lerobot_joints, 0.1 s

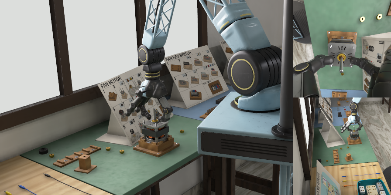R joints 30 34 0 122 -1 24 -13, 530 -269 926, 0 0 -100, 96 -28 0, 42, tips 0 -34 158, 30 125 157, 0 32 160, -30 124 157. Torso joints 580. Base. Camera -184 1257 1524, 42 -86 -29, -90 -42 -6
{"j1.pos": 30.0, "j2.pos": 34.4, "j3.pos": 0.3, "j4.pos": 122.0, "j5.pos": -0.7, "j6.pos": 23.6, "j7.pos": -12.8, "grip.pos": 28, "thumb_x.pos": 0.0, "thumb_y.pos": -34.1, "thumb_z.pos": 158.1, "index_x.pos": 30.3, "index_y.pos": 124.6, "index_z.pos": 157.0, "middle_x.pos": 0.0, "middle_y.pos": 31.6, "middle_z.pos": 160.0, "ring_x.pos": -30.3, "ring_y.pos": 124.3, "ring_z.pos": 157.2, "t1.pos": 580.2, "forward.pos": 0.0, "left.pos": 0.0, "turn_left.pos": 0.0}

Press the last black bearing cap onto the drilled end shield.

{"j1.pos": 29.9, "j2.pos": 33.3, "j3.pos": 0.3, "j4.pos": 122.1, "j5.pos": -0.7, "j6.pos": 24.6, "j7.pos": -12.8, "grip.pos": 28, "thumb_x.pos": 0.0, "thumb_y.pos": -34.3, "thumb_z.pos": 157.4, "index_x.pos": 30.3, "index_y.pos": 125.1, "index_z.pos": 156.4, "middle_x.pos": 0.0, "middle_y.pos": 31.2, "middle_z.pos": 159.9, "ring_x.pos": -30.3, "ring_y.pos": 124.4, "ring_z.pos": 157.1, "t1.pos": 580.3, "forward.pos": 0.2, "left.pos": 0.0, "turn_left.pos": 0.0}
